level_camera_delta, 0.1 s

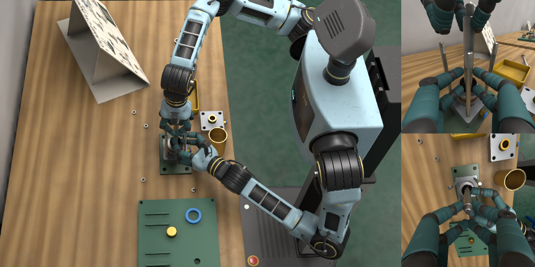R -11 1260 826, 0 100 0, 100 0 -7, 9, tips 18 -13 130, 19 12 130, -19 5 130, -19 -5 130. L 2 1349 831, -74 18 65, 66 0 75, 13, tips 18 15 131, 19 -15 131, -19 -15 131, -19 16 131. Base. Camera 1447, 4 84 54, 100 -5 0

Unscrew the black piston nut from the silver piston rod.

R488499503500575500491t500524487i501462470m500465472r500535471 L498500502500500500501t500500500i500500500m500504499r500497499 B500500500
